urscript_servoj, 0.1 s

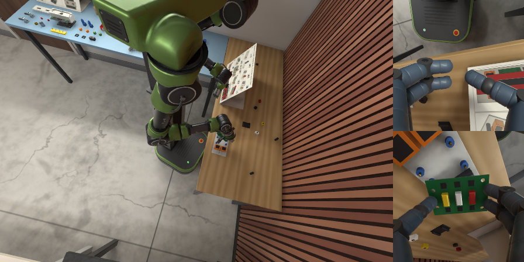R joints -44 -21 114 -19 -65 -113, 302 8 86, -10 32 -94, -96 20 17, 63, tips 0 -38 145, 12 41 147, -12 41 147. L joints -2 -54 132 -31 -80 -84, 117 254 96, -3 -16 -99, 3 99 -16, 14, tips 0 16 129, 12 -15 131, -12 -15 130. Torso joints 768. Base. Camera 254 -494 1069, -11 39 -91, 86 50 11
servoj([-0.7680, -0.3657, 1.9955, -0.3274, -1.1344, -1.9728]) # right
rq_move(129) # right
set_thumb([0.000, -0.038, 0.145]) # right
set_index([0.012, 0.041, 0.147]) # right
set_middle([-0.012, 0.041, 0.147]) # right
servoj([-0.0388, -0.9496, 2.2962, -0.5478, -1.4026, -1.4633]) # left
rq_move(226) # left
set_thumb([0.000, 0.016, 0.129]) # left
set_index([0.012, -0.015, 0.131]) # left
set_middle([-0.012, -0.015, 0.130]) # left
set_torso([0.768])
set_base([0.000, 0.000, 0.0000])

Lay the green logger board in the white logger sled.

servoj([-0.8313, -0.3459, 1.9697, -0.3982, -1.0898, -2.2673]) # right
rq_move(158) # right
set_thumb([0.000, -0.015, 0.140]) # right
set_index([0.012, 0.022, 0.144]) # right
set_middle([-0.012, 0.023, 0.144]) # right
set_base([0.000, 0.000, -0.0002])
